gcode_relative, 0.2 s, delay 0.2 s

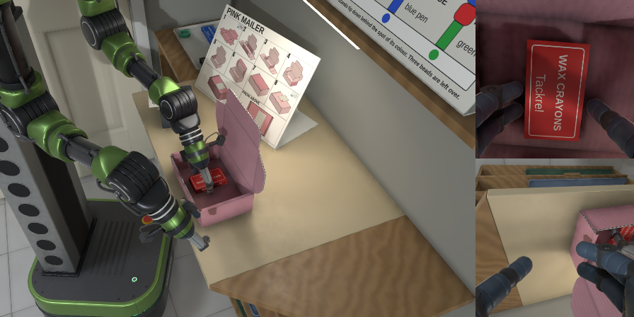R 437 -364 131, 30 43 -85, -55 81 22, 43, tips 0 -31 145, 12 29 146, -12 29 146. L 422 -117 22, 12 6 -99, 45 -89 0, 63, tips 0 41 145, 12 -40 147, -12 -39 147. Base. Camera 542 -976 961, -2 71 -70, 100 4 1

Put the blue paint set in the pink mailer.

T1 G91 G1 X-0.2 Y0.3 Z0.2 A0.0 B0.0 C0.0 S43.2
T2 G91 G1 X-2.1 Y3.5 Z8.4 A10.3 B4.7 C0.4 S64.0
